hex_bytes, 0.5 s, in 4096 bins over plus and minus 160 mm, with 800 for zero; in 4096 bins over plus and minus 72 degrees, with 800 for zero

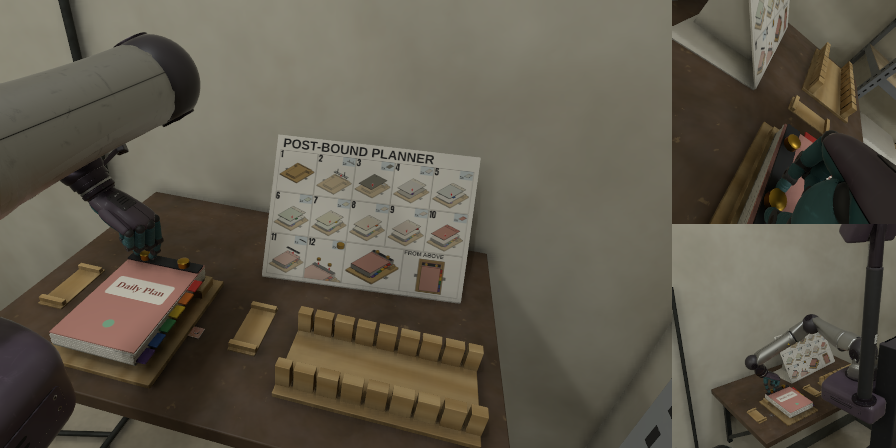R -335 513 667, 0 100 1, 96 0 -27, 7, tips 16 31 125, 15 62 125, 7 45 63, -10 43 56, -22 42 51. Base. Camera 592, 4 53 84, 100 -7 0

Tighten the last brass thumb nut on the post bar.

7FC8028017F9806DD0FFF7F079A8287ED85A81F800800800800800800800800800800800800
